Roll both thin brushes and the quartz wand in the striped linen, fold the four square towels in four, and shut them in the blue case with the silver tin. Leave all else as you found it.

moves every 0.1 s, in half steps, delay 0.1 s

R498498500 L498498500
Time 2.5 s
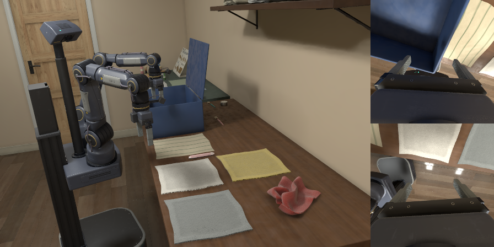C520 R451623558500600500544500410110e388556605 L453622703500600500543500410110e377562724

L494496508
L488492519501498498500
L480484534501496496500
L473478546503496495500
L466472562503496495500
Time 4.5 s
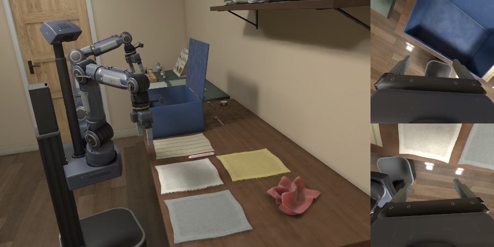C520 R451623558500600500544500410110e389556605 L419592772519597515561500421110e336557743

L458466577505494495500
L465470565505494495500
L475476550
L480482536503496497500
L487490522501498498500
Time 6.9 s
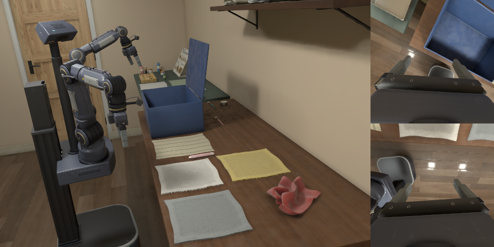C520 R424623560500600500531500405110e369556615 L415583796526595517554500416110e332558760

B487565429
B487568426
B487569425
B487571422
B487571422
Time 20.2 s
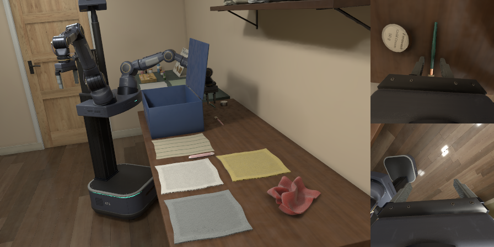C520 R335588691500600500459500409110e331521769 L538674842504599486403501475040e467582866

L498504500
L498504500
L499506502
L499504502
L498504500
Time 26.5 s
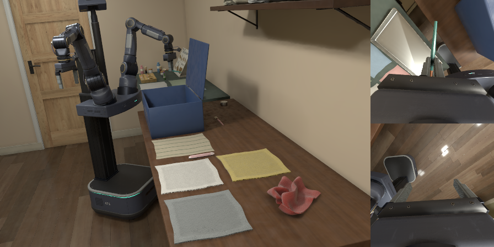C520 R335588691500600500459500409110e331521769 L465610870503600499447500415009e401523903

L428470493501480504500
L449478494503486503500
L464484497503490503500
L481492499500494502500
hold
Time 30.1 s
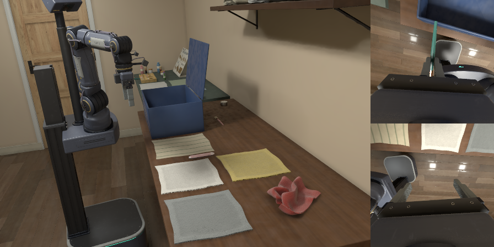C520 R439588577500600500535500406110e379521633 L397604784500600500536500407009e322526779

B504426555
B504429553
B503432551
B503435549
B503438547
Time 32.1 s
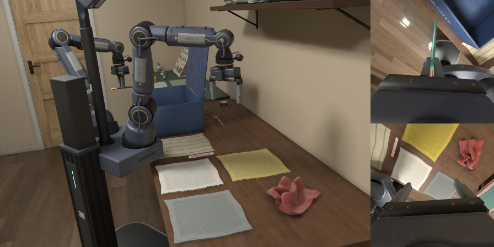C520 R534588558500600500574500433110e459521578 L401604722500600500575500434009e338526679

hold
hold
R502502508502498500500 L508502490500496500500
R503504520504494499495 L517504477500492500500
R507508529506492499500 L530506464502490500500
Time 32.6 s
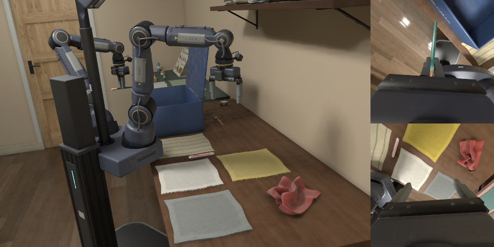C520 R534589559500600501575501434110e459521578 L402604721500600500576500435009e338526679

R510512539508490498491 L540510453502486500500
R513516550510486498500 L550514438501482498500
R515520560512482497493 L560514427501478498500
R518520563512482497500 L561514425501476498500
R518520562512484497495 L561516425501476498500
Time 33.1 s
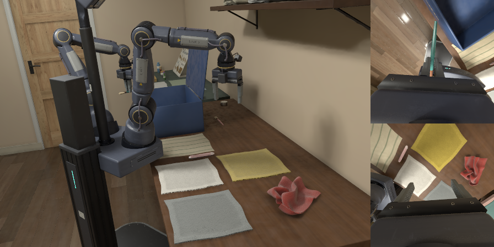C520 R538593571501600509582504444096e460522578 L414608705500600502585501448009e342525681

R516518562514482497500 L563516424501476498500
R516518562513482495495 L563516424501476498500
R516518564511482495500 L565516422501476498500
R516518564512484497496 L563514424501476498500
R516518562514484497500 L564514426501476498500
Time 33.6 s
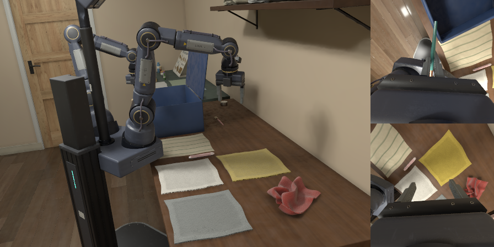C520 R543598588502598519591506458082e465523577 L431612685500600505595501468009e357522685

R516520562514482497495 L566518427501476498500
R514518563512482497500 L569526437503476497500
R514516563512482497495 L574536450503476497500
R514516563513482495500 L576544466504478499500
R516518562513484495496 L579550480502480500500e606516469
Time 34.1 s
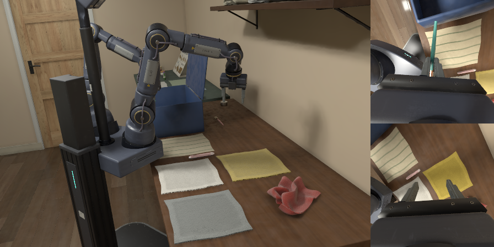C520 R548603605501595531596508474072e472525578 L450619669500600508599501489009e382521682

R514518563512484497500 L581554486503480497500e603524468
R514516563512482497495 L581556488503480497500
R514518563512482497500 L580556490504480499500
R512518565514482497496 L580556490504480499500
R512516563514482497500 L578558490504482499500
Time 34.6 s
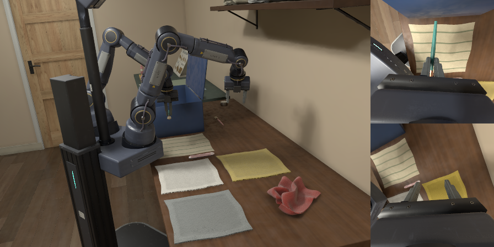C520 R553609621498591541599507490059e481528580 L471634664498599511600501508009e409528674

R514516563513482495495 L576562489503484497500
R514516563511484495500 L563572494503486497500
R512518563512484497495 L549584498502490500500
R512518563514482497500 L533592502
R513516561514482497497 L519592503
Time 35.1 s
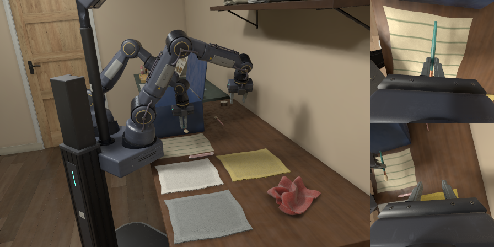C520 R557614638493586550600504507049e491533583 L489654662496599513598501520009e430543666

R511512551510486498500 L509582504
R506510542507488496500 L505568503
R505508534507490496500 L502554500
R504506524506494499500 L500538500
R501500512 L498518500
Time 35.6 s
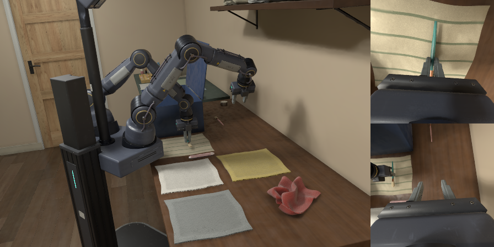C520 R560618650489582556598500519046e500539586 L491673662496599513598501520009e441555664

R497498505502500500503
hold
hold
R498498499500500500496
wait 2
R496498499500500500506
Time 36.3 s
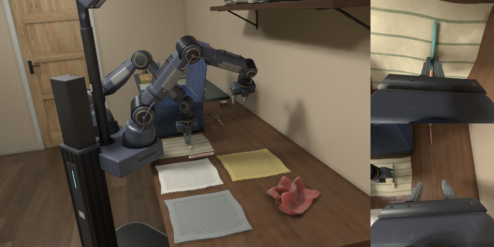C520 R560618651489582557598500520049e501540586 L491674662497599513598501520009e442557664

hold
hold
R498498500 L496498501
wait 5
L500500500
L502502500
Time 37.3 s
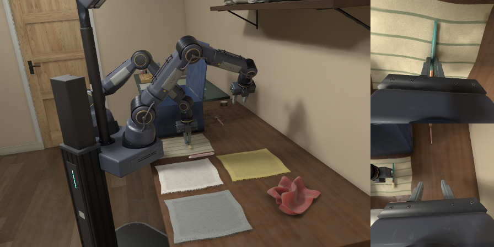C520 R560618651488582557598500520045e501540586 L491674663497599513598501520009e442557664

L502504501501500498500
L502504501
L502504501
L504502501
hold
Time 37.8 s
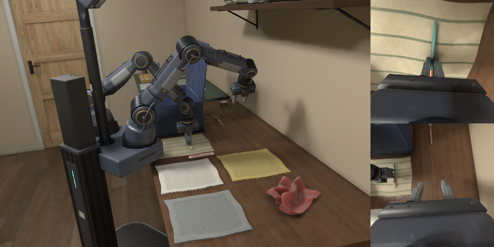C520 R560618651488582557598500520045e501540586 L492675663498599514598500520009e443558663

hold
hold
L498498499500500500513
hold
hold
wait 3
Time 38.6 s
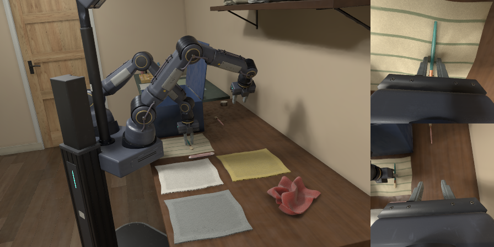C520 R560618651488582557598500520045e501540586 L493675663497599514598500520022e443558663

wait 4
R494502510 L496486501
R493506522502500500503 L496470499
R491512537504500501500 L496452499
R487516547506500500496 L493440498e476466512
R486520559508500500500 L491424498
R485524570509500502495 L485410498498500500500
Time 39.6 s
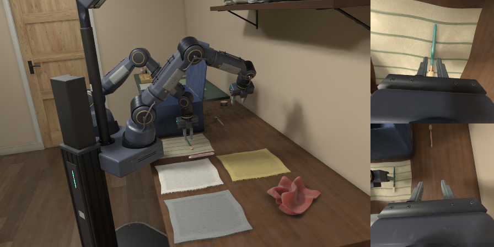C520 R559620658488580559598500520045e503541588 L492667663498599514598500520022e439553665

R484526574509500502500 L470410497496500499500
R484528574508500500500 L454418499496500499500
R484530574506500500500 L438424501496500499500
R483534570504500501500 L430432499494500500500
R484534568 L426436500492500500500
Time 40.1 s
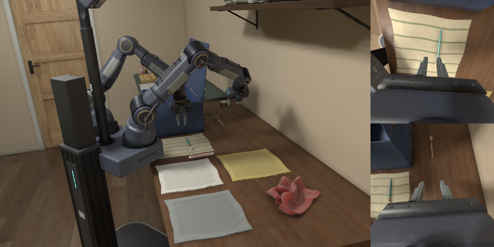C520 R556628677487576564598500520040e509547595 L483645663499599511598499520022e424537669

R484538568 L423436499492500500500
R485538570 L424438501494500500500
R484538568 L424440501494500500504
R486538566 L425440505494500500500
R484538568 L424440509494500500505
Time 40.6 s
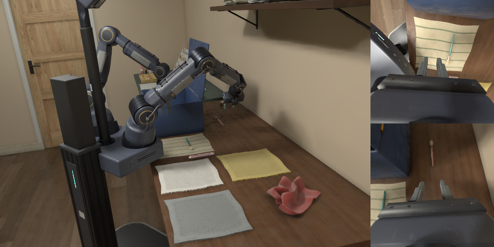C520 R553638695486575565598500520040e515555607 L464629663500600504598499520022e402525675

R486538567 L425446523494500500500
R484538568 L427450537496500501507
R486538566 L430458551
R485538564 L434464558500500500504
R488534557 L442470554
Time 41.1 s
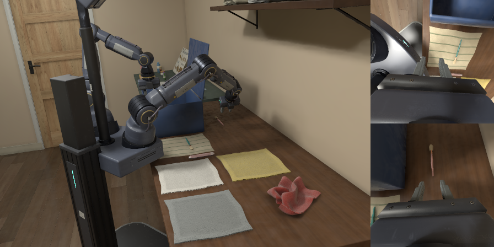C520 R550649713486575565598500520040e517565621 L446615670500600500598499519034e376520681

R488526549 L452476545
R490518535 L463482534
R494512524 L475488523
R497506513502500500500 L485492512
L495496503500500502505
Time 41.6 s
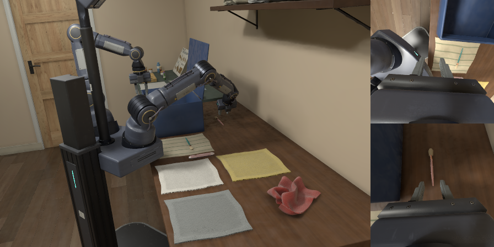C520 R547656725487575565598500520040e517573630 L434609682501600500598499520038e361521684

hold
L500500498
L498500499500500500497
hold
R498498499
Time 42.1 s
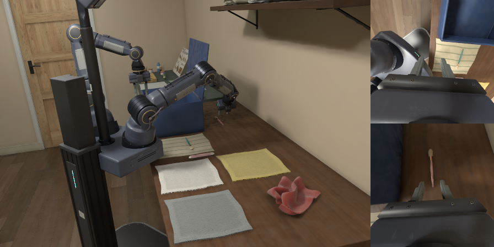C520 R548657725487575565598500520040e517574631 L434609682500600500598500520043e361521684

hold
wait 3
R498496499
hold
hold
hold
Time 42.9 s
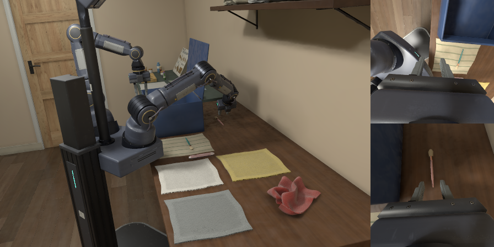C520 R547656725487575565598500520040e517573630 L434609682500600500598500520040e361521684

R496502507
R494508516500500500503
R492516525
R491522531500500500497
R490528542
R488532550500502498493
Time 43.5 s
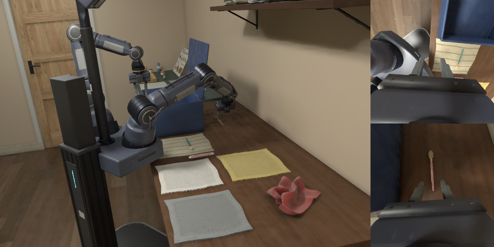C520 R546660730486575565598500520043e517577635 L434609682500600500598500520040e361521684

R487536555
R489534552502500500500
R490534544
R492528533
R491524523
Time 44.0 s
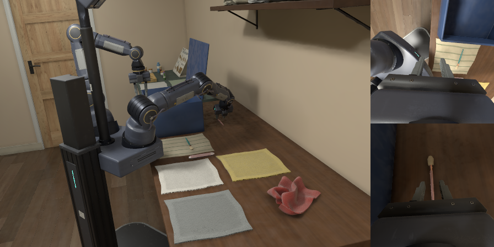C520 R544669743487574565598500520036e513590646 L434609682500600500598500520040e361521684

R494516516
R498506507
R499502502
hold
hold
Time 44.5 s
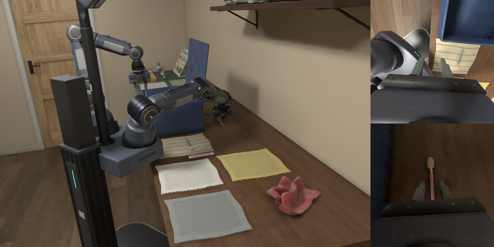C520 R543673748487574566598500520036e511596650 L434609682500600500598500520040e361521684

hold
R500500498
R500502498
R498504499
R498504499
R498504499
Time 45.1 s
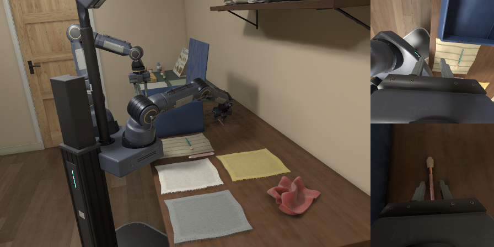C520 R543674748487574566598500520036e511597650 L434609682500600500598500520040e361521684

R498504499
R498504499
R500504498
R500504498
R498498499
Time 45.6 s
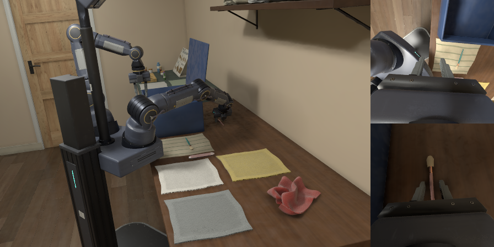C520 R543675748487574566598500520036e511598650 L434609682500600500598500520040e361521684

hold
R500498498
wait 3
R500498498500500500493
hold
hold
R498496499500500498504
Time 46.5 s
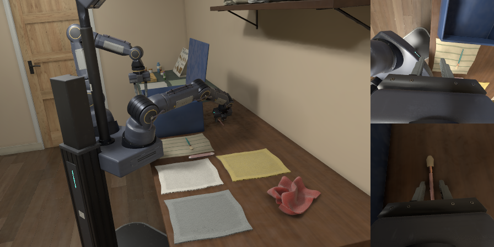C520 R543675748487574566598500520036e511598650 L434609682500600500598500520040e361521684

R498496499500500500493
hold
hold
R498498499500500500504
hold
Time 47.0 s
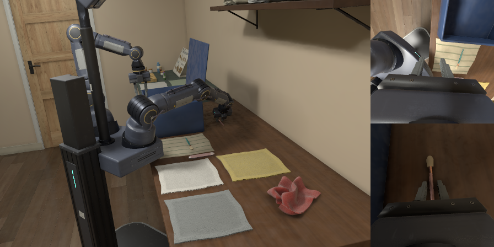C520 R543675748487574566598500520022e511598650 L434609682500600500598500520040e361521684

hold
R498498499500500500493
hold
hold
R500498498500500500504
R500498498500500500493
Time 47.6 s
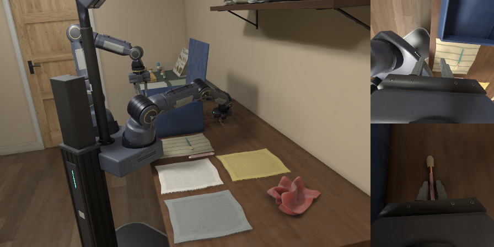C520 R543675748487574565598500520017e511598650 L434609682500600500598500520040e361521684

hold
hold
R498498499500500498504
R498498499500500498497
hold
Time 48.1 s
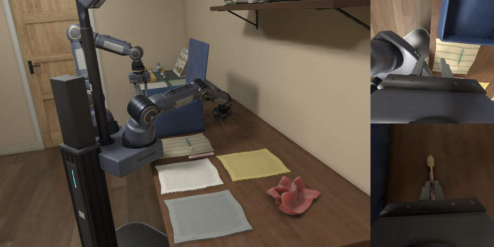C520 R543675747487575565598500520010e511598650 L434609682500600500598500520040e361521684

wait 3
R500498498500500500497
hold
hold
R498498499
hold
hold
R500486492
